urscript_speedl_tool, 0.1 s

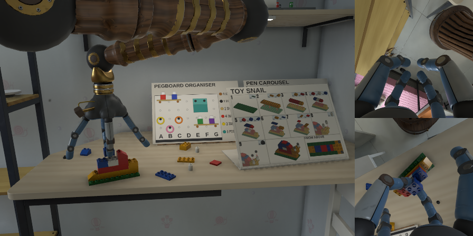R -225 276 770, 0 100 0, -38 0 93, 25, tips 0 -21 178, 115 0 176, 0 23 178, -124 0 174. L -801 79 756, 0 100 0, 99 0 -17, 30, tips 0 25 178, 25 0 178, 0 -25 178, -25 0 178. Camera 374, 0 23 97, 100 2 0

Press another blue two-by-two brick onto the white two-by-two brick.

speedl(in_tool([-0.020, -0.008, 0.029, 0.00, 0.00, 0.00]), a=5) # right
rq_move(241) # right
set_thumb([0.000, 0.000, 0.000]) # right
set_index([0.000, 0.000, 0.000]) # right
set_middle([0.000, 0.000, 0.000]) # right
set_ring([0.000, 0.000, 0.000]) # right
speedl(in_tool([0.000, 0.000, 0.000, 0.00, 0.00, 0.00]), a=5) # left
rq_move(216) # left
set_thumb([0.000, 0.000, 0.000]) # left
set_index([0.000, 0.000, 0.000]) # left
set_middle([0.000, 0.000, 0.000]) # left
set_ring([0.000, 0.000, 0.000]) # left
